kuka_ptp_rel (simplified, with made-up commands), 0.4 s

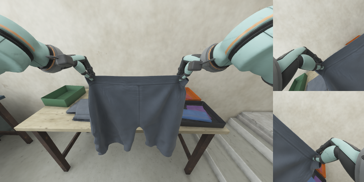R joints 97 70 -37 120 100 -113 102, 509 -164 1236, 42 9 -90, 90 3 43, 0, tips 13 32 105, 17 42 105, 2 38 105. L joints 101 81 -46 121 98 -90 99, 509 168 1237, 40 -26 -88, -91 -1 -41, 0, tips 12 -34 106, 18 -43 106, 3 -43 106. Torso joints 202. Base. Head 0 18. Camera 182 0 1353, 88 0 -47, 0 -100 0

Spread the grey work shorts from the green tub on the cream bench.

R: PTP_REL {A1 -4.68, A2 0.45, A3 -1.00, A4 4.50, A5 -3.99, A6 2.36, A7 2.24}
L: PTP_REL {A1 -5.23, A2 1.31, A3 -0.53, A4 4.49, A5 -5.33, A6 3.51, A7 1.61}
SET_torso({t1 -5.2})
